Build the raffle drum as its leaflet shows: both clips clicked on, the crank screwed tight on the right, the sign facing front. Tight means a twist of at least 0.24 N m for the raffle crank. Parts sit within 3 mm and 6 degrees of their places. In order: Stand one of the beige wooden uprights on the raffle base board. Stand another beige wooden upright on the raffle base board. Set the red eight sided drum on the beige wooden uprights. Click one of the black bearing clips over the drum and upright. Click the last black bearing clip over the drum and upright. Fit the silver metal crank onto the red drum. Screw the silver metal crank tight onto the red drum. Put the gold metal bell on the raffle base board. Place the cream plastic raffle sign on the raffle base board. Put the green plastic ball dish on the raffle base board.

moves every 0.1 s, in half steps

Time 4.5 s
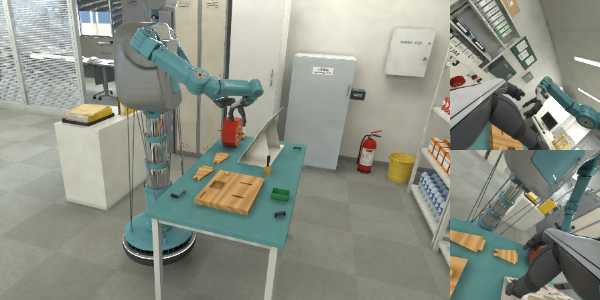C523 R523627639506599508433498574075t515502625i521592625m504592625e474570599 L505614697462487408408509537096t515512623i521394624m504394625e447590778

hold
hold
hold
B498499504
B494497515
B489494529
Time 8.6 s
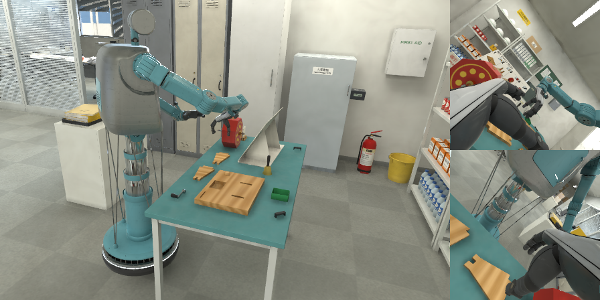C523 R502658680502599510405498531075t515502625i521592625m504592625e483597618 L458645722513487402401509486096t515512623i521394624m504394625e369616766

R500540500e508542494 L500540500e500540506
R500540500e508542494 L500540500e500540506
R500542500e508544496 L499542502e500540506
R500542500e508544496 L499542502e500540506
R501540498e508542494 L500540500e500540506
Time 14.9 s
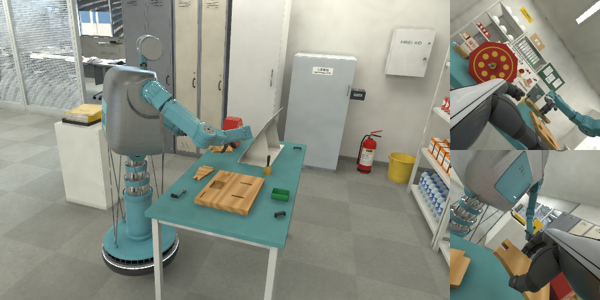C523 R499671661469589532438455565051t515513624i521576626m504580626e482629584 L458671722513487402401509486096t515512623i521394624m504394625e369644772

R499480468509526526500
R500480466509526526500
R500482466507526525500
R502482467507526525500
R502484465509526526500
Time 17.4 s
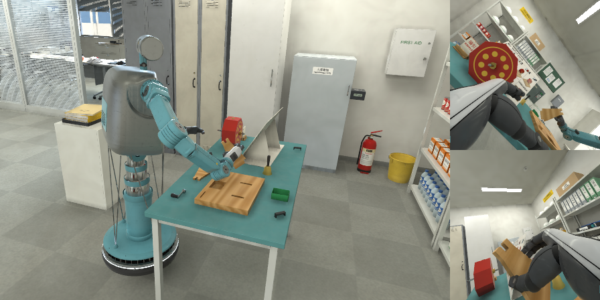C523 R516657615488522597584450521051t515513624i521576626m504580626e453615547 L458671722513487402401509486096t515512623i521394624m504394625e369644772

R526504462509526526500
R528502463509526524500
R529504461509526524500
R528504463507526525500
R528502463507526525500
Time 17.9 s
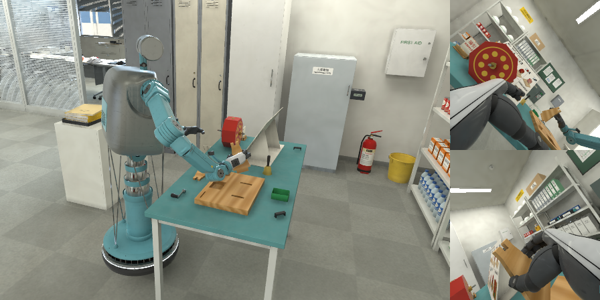C523 R525657604508514599595471496051t515513624i521576626m504580626e450612544 L458671722513487402401509486096t515512623i521394624m504394625e369644772

R528502463507526525500
R528502463509528524500
R528504465509528524500
R526510464507526523500
R525516468506522521500
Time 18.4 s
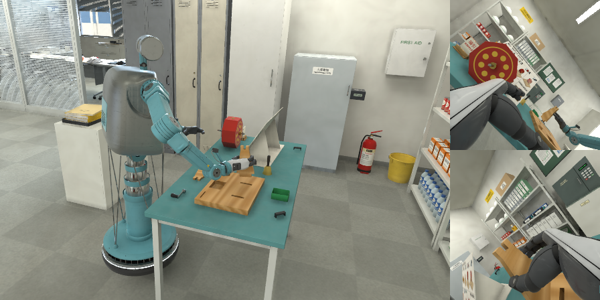C523 R533659594529510595596494472051t515513624i521576626m504580626e448608542 L458671722513487402401509486096t515512623i521394624m504394625e369644772

R517524480504514514500
R507528492
R501520498
hold
hold
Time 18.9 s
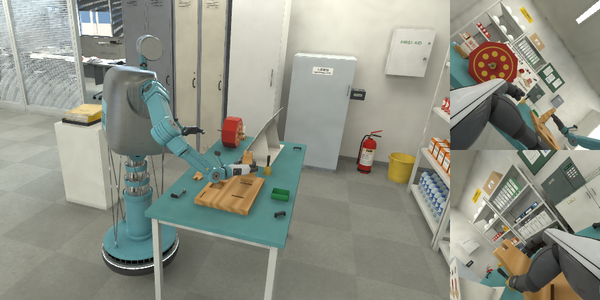C523 R535664591534511593594500466051t515513624i521576626m504580626e447611543 L458671722513487402401509486096t515512623i521394624m504394625e369644772

hold
R501500503497502503500
R505502506494502506500
R506504508493500510500
R506504506492500512500
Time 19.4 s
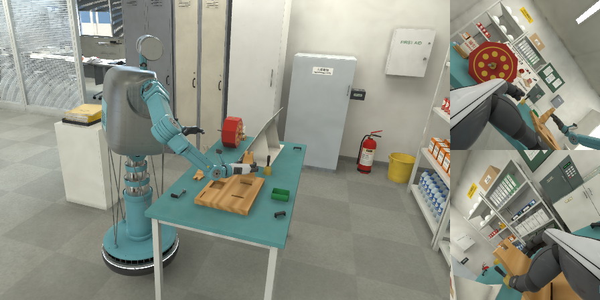C523 R536664592534516593594504465051t515513624i521576626m504580626e448609543 L458671722513487402401509486096t515512623i521394624m504394625e369644772

R506504506490500512500
R506506508491500510500
R505506506
R503504503t503526495m500489497
R500512500499500504500t500522496i499483496m500488497
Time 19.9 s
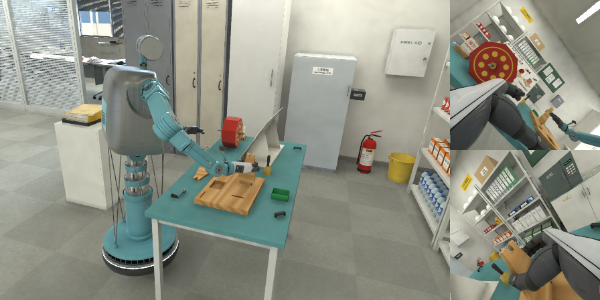C523 R538665594533522592593507465046t518516624i522575625m505579625e449607543 L458671722513487402401509486096t515512623i521394624m504394625e369644772

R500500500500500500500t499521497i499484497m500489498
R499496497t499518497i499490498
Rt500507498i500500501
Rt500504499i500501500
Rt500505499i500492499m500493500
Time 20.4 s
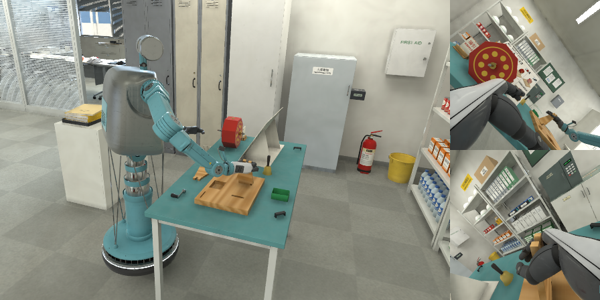C523 R538665593533522592593507465010t517539620i521561623m505568624e449607543 L458671722513487402401509486096t515512623i521394624m504394625e369644772

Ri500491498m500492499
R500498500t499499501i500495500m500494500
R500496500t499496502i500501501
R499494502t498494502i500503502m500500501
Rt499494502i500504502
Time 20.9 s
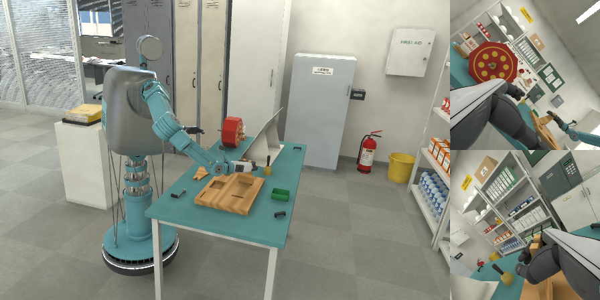C523 R538664594533522592593507465008t516536622i521557624m505561624e449606542 L458671722513487402401509486096t515512623i521394624m504394625e369644772

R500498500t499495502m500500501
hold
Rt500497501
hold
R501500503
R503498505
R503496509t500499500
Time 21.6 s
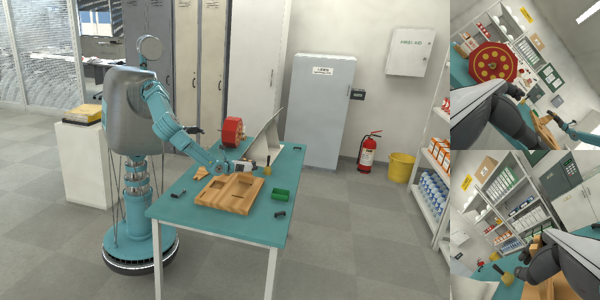C523 R538664594533522592593507465014t515531624i521559625m505561625e449606542 L458671722513487402401509486096t515512623i521394624m504394625e369644772

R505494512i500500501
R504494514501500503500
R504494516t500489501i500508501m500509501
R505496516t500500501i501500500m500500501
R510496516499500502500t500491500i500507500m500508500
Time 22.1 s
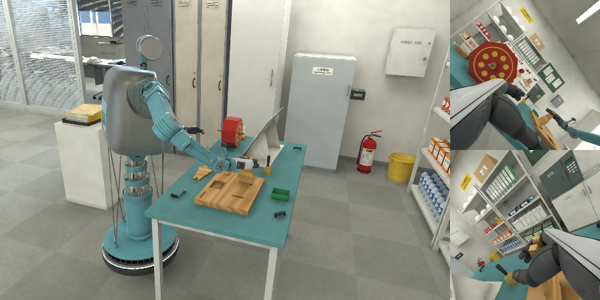C523 R539662598533522592593508465023t515526625i521563626m505565626e449607543 L458671722513487402401509486096t515512623i521394624m504394625e369644772

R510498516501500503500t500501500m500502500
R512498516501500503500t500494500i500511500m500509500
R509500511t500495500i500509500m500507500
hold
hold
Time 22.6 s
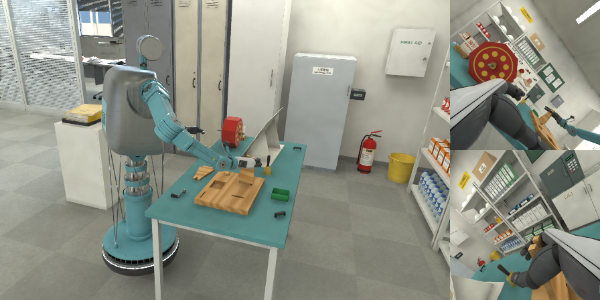C523 R541662601533522592593510465039t515520624i521574626m504574625e451608544 L458671722513487402401509486096t515512623i521394624m504394625e369644772

R500500500t500499500
Rt500495500i500506500m500505500
Rt500489500i500511500m500511500
Rt500484500i500516500m500516500
Rt500485500i500514500m500515500
hold
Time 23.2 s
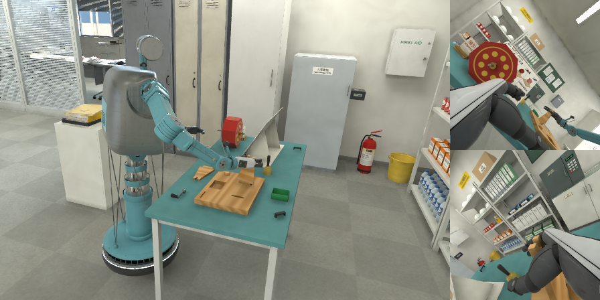C523 R541662601533522592593510465069t515505625i521589626m504589625e451608544 L458671722513487402401509486096t515512623i521394624m504394625e369644772

hold
hold
hold
R495506488504500499500
R489514476511500499500
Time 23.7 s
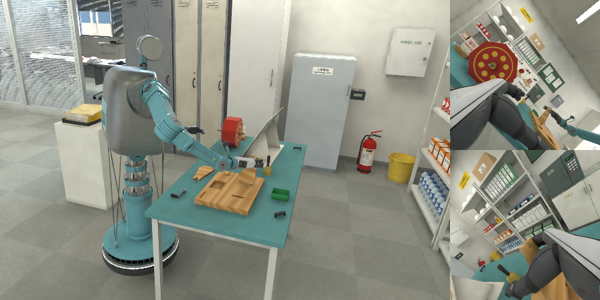C523 R541662600533521592593510465078t515500624i521593626m504594625e451608544 L458671722513487402401509486096t515512623i521394624m504394625e369644772

R486518471515500500500
R489518469515500500500
R489518469513502500500
R486518471513502498500
R487516473513500498500
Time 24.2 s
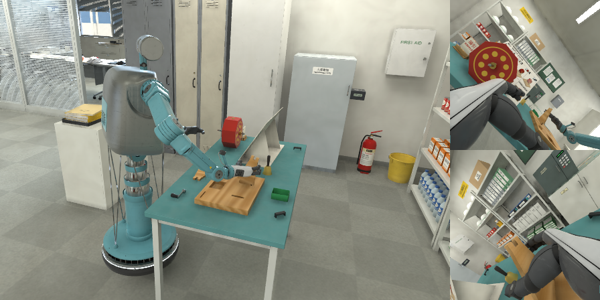C523 R538667592534509594593514465078t515500624i521593626m504594625e450611544 L458671722513487402401509486096t515512623i521394624m504394625e369644772

R490514478511500499500
R493508487
R497502495502500501500
hold
hold
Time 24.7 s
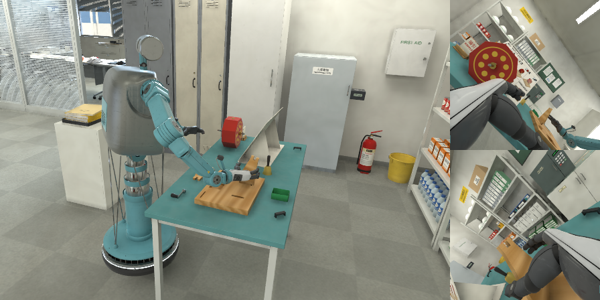C523 R536668589533504594593516466078t515500624i521593626m504594625e450613545 L458671722513487402401509486096t515512623i521394624m504394625e369644772

R510502503495500511500
R517504505490500520500
R519502508490500520500
R515502511493500515500
R510500507495500509500
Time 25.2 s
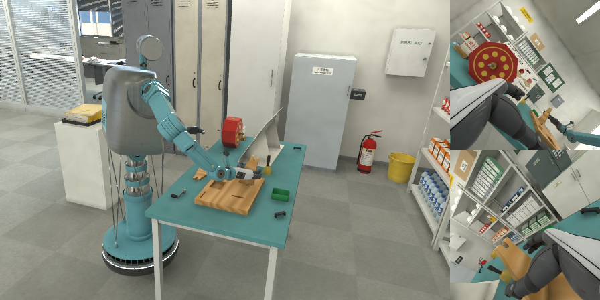C523 R540669591532514594590525465078t515500624i521593626m504594625e454607545 L458671722513487402401509486096t515512623i521394624m504394625e369644772

R503500503
hold
hold
Rt500503500i500499500m500497500
Rt500508500i500493500m500492500
Rt500512500i500490500m500488500
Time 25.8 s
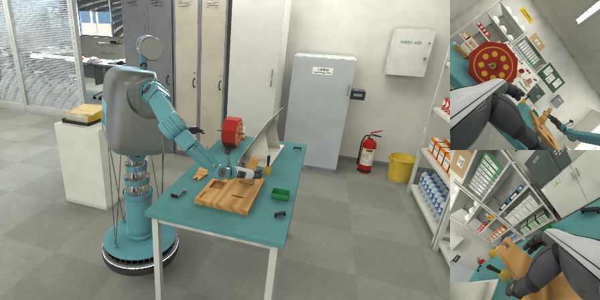C523 R540669591532516593590526465073t515503624i521591626m504591625e454606545 L458671722513487402401509486096t515512623i521394624m504394625e369644772

Rt500512500i500490500m500488500
Rt500511500i500490500m500488500
Rt500499500i500498500m499500500
Rt500507499i500497499m500497499
Rt501518498i500492499m500495498
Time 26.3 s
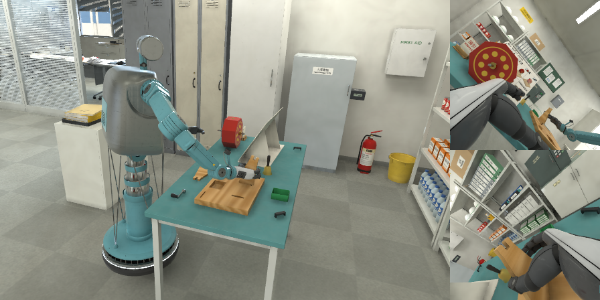C523 R540669591532516593590526465055t515511625i521580626m504583626e454606545 L458671722513487402401509486096t515512623i521394624m504394625e369644772

Rt502526496i499487498m500491498
Rt501524496
Rt501527495i499484498m500486498
Ri500483497
hold
Ri500485497
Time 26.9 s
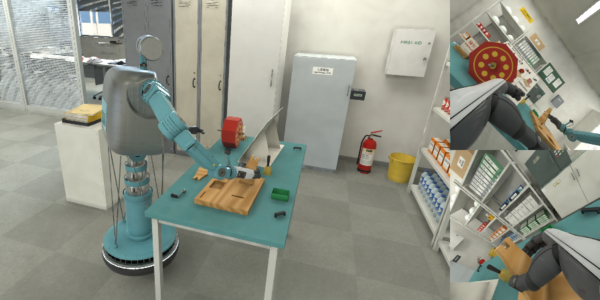C523 R540669591532516593590526465051t515513625i521578625m504581626e454606545 L458671722513487402401509486096t515512623i521394624m504394625e369644772

R500500500501498498500
R497498501500498494500
R495496503497500491500
R495494503495500488500
R496494501495500488500
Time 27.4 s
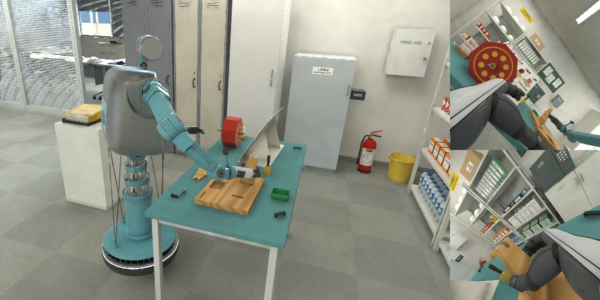C523 R539668591532516593592519465051t516513625i521578625m504581626e453608544 L458671722513487402401509486096t515512623i521394624m504394625e369644772

R496494501496500486500
R493496502496500486500
R492494504496500486500
R492498504496500486500
R492500504497500489500
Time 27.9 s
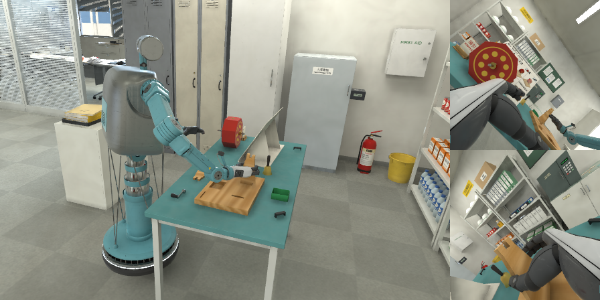C523 R537668592534515593593506464051t516513625i521578625m504581626e450611544 L458671722513487402401509486096t515512623i521394624m504394625e369644772

R492504504499500491500
R491506503499500491500
R491508503496500492500
R492508504497500495500
R495508503499500496500
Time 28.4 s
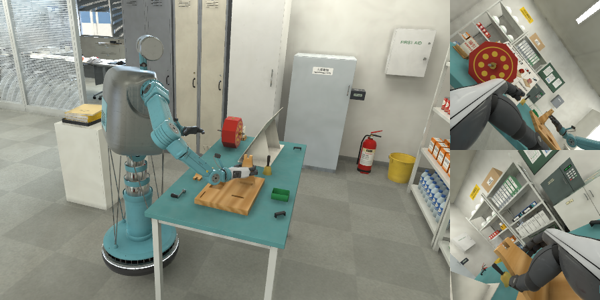C523 R535669593535515592593499464051t515513625i521578625m504581626e447615544 L458671722513487402401509486096t515512623i521394624m504394625e369644772

R498510499
R500510500
R500510500
R500508500
R500506500
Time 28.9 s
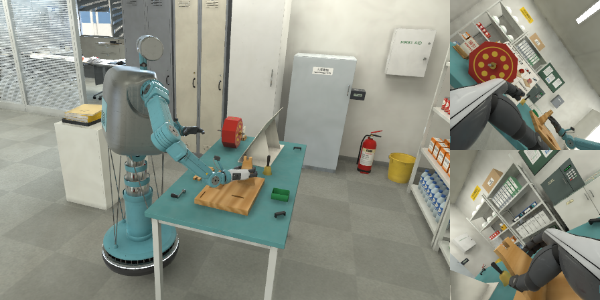C523 R535671593535515592593498464051t515513625i521578625m504581626e447618545 L458671722513487402401509486096t515512623i521394624m504394625e369644772

Rt500527494
hold
hold
R500500500500500500500
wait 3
Rt500518498i499490499m501492499
Rt500504500i500498500m500498500
Rt500499500i500501500m500501500
Rt500499500i500501500m500501500
Rt500499500i500502500m500502500
Rt500498500i500502500m500502500
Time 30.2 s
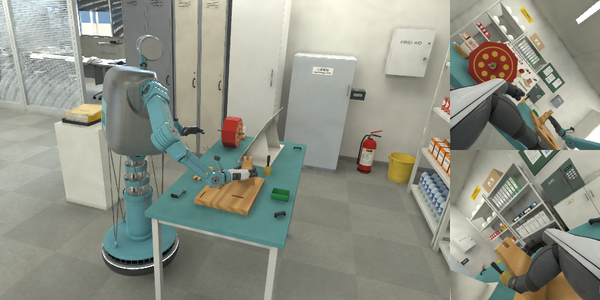C523 R535672593535515592593498464056t516511625i521580625m504584626e447618546 L458671722513487402401509486096t515512623i521394624m504394625e369644772

Rt500493500i500507500m500507500
Rt499491500i500510500m500509500
Rt499493500i500508500m500506500
Rt500497500m500501500
R499498496
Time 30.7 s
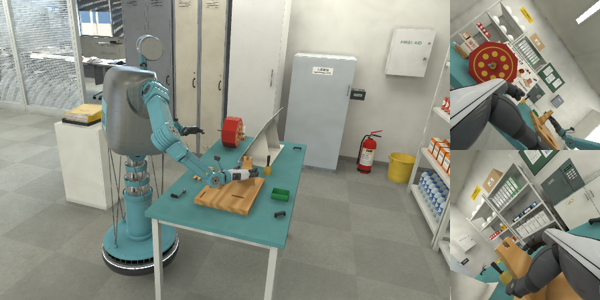C523 R535672593535514592593498464073t515503625i521590625m504591626e447618546 L458671722513487402401509486096t515512623i521394624m504394625e369644772

R495488484t500501500
R490480472m500500499
R486472464
R487470467
R489476476
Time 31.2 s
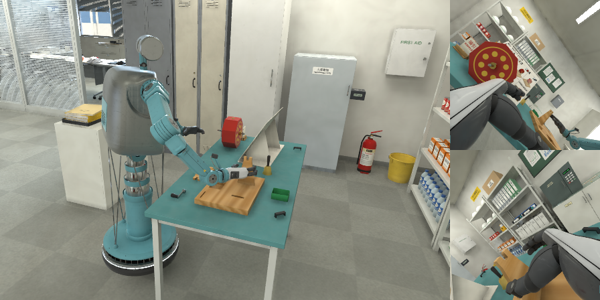C523 R532666585535515592593498464072t515503625i521590625m504590625e447609542 L458671722513487402401509486096t515512623i521394624m504394625e369644772

R493484483
hold
R501498498
hold
hold
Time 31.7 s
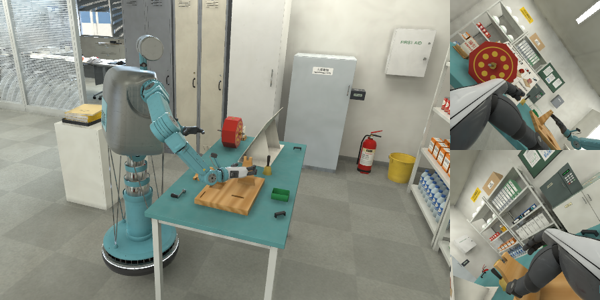C523 R532664584535514592593498464072t515503625i521590625m504590625e447607542 L458671722513487402401509486096t515512623i521394624m504394625e369644772

R510478495498492493500t500498500i500502500m500502500
R522452490494482486500
R529436488491476481500
R529430488491474476500e533480508
R524434491491472474500e522498509
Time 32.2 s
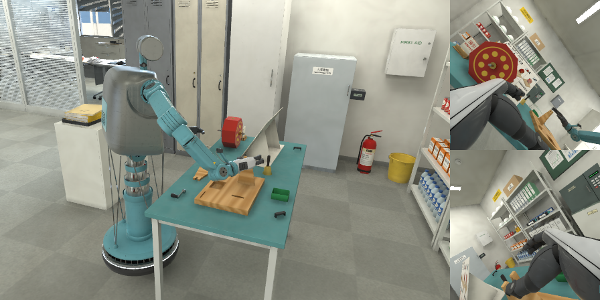C523 R537650581520516597597481483075t515502625i521592625m504592625e454601543 L458671722513487402401509486096t515512623i521394624m504394625e369644772

R516442495493472475500e524506511
R508452502493474477500
R502460507491474476500
R495470511491472474500
R490474514491472474500
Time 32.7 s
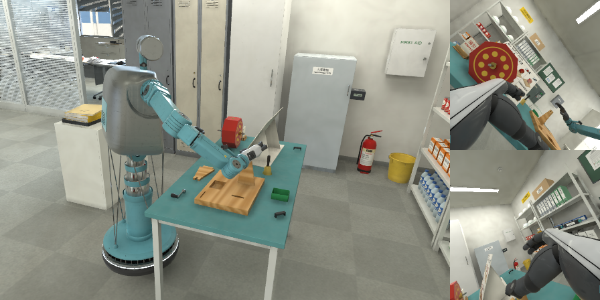C523 R537640582500522598591459510075t515502625i521592625m504592625e458604546 L458671722513487402401509486096t515512623i521394624m504394625e369644772

R484480518491472474500
R481484521491472474500
R475488526493472477500
R473492527493472477500
R470496528491472474500
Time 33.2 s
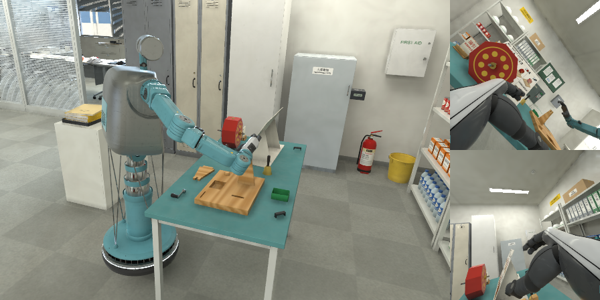C523 R530637588481532593573442535075t515502625i521592625m504592625e461609549 L458671722513487402401509486096t515512623i521394624m504394625e369644772

R468496528491472474500
R468496530491472476500
R468496530491472476500
R466496529491472474500
R466498529491472474500
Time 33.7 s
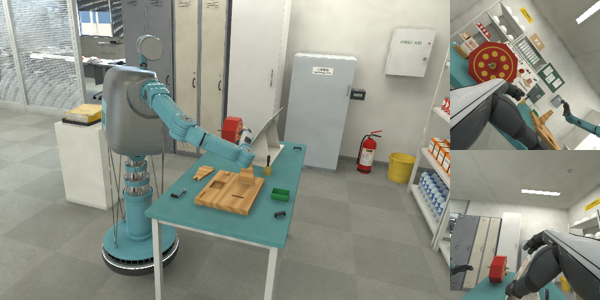C523 R521637596468546583546432556075t515502625i521592625m504592625e463609550 L458671722513487402401509486096t515512623i521394624m504394625e369644772

R468498530491472474500
R467496532491472476500
R465496531491472476500
R466496529491472476500
R466496529493472475500
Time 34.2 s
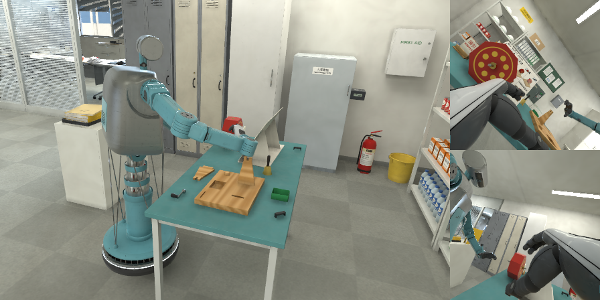C523 R512636604460561568514430570075t515502625i521592625m504592625e464606550 L458671722513487402401509486096t515512623i521394624m504394625e369644772

R465496531493472475500
R465498531491474476500
R465496531491474476500
R465498531491472476500
R466498529491472474500
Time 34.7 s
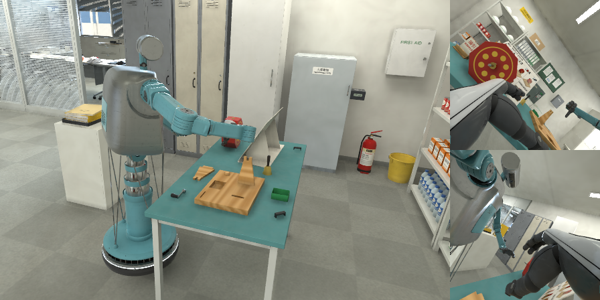C523 R503636612460576552480437575075t515502625i521592625m504592625e465601549 L458671722513487402401509486096t515512623i521394624m504394625e369644772

R466502529491472474500
R464506529493472477500
R464512529493472477500
R466516527491474476500
R466524527491474476500
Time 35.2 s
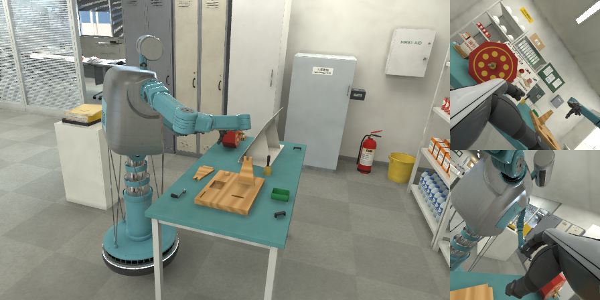C523 R494640619468588536448452571075t515502625i521592625m504592625e466601550 L458671722513487402401509486096t515512623i521394624m504394625e369644772

R467532525491472476500
R468544523493472475500
R469554520493472475500
R469570518491472476500
R472584516491474476500
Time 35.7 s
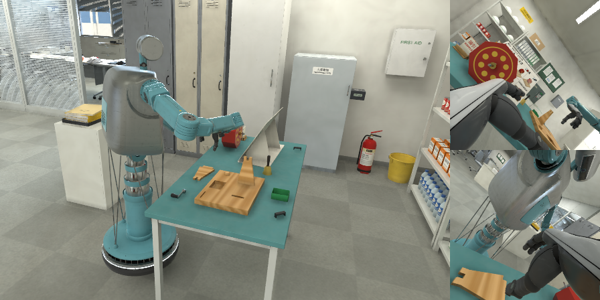C523 R486655624481596521422472556075t515502625i521592625m504592625e467608552 L458671722513487402401509486096t515512623i521394624m504394625e369644772

R474594515491474474500
R473596513491472474500
R475594513491474476500
R476586511492476479500
R481564509495482484500
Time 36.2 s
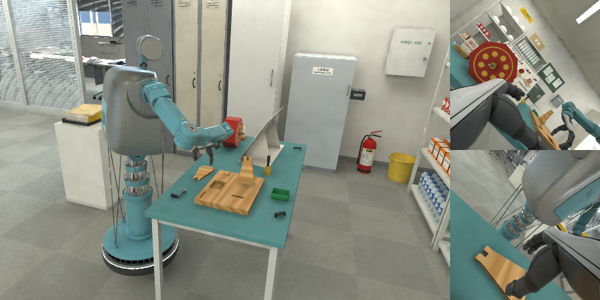C523 R479680627498599512407494537075t515502625i521592625m504592625e467620558 L458671722513487402401509486096t515512623i521394624m504394625e369644772

R487540507497488489500
R495520503
hold
hold
hold
R497520491498500499500
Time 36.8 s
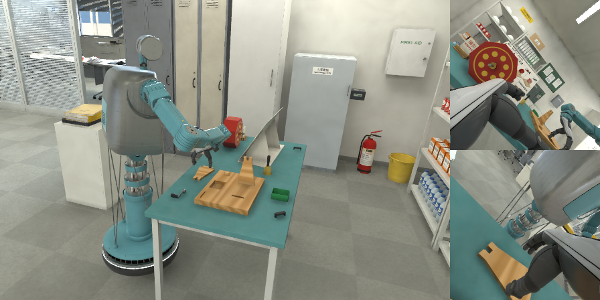C523 R479683627501599511406497534075t515502625i521592625m504592625e467623559 L458671722513487402401509486096t515512623i521394624m504394625e369644772

R493540481
R495546482
R497538489
R497532495
R499524497
